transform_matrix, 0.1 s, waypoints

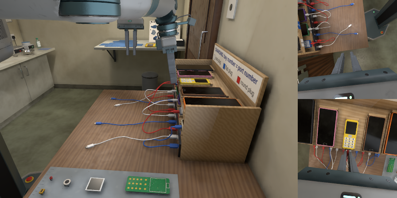R 736 -91 171, 17 -4 -99, -26 -96 0, 8. L 604 229 209, -5 -20 -98, -96 26 0, 24. Camera 524 -717 416, 16 88 -45, 98 -18 0
right matrix: 0.950 -0.265 0.167 0.736 -0.262 -0.964 -0.042 -0.091 0.172 -0.004 -0.985 0.171; gripper: 0.008
left matrix: -0.257 -0.965 -0.054 0.604 -0.944 0.263 -0.202 0.229 0.209 -0.001 -0.978 0.209; gripper: 0.024

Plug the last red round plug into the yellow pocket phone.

right matrix: 0.949 -0.265 0.174 0.740 -0.262 -0.964 -0.042 -0.092 0.179 -0.005 -0.984 0.171; gripper: 0.000
left matrix: -0.257 -0.965 -0.055 0.605 -0.944 0.263 -0.201 0.229 0.208 0.000 -0.978 0.209
